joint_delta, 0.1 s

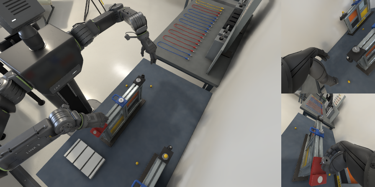R joints 99 55 -93 131 86 -53 20, 406 -76 297, -2 2 -100, 51 86 1, 23, tips 13 21 104, 20 57 105, 5 57 105, -9 35 50, -18 34 45. L joints 137 100 -116 131 84 -76 24, 396 356 342, 0 0 -100, -98 18 0, 62, tips 13 -2 104, 20 -76 105, 5 -77 105, -8 -33 56, -18 -33 50. Torso joints 721. Base. Camera 684 -175 965, -27 44 -86, 83 55 2

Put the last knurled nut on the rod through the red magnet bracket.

R489502494503484507502485t500507499i500497499m500496499r500500500l501501499 Lt500500500m500500500r500500500l500500500 B500500500
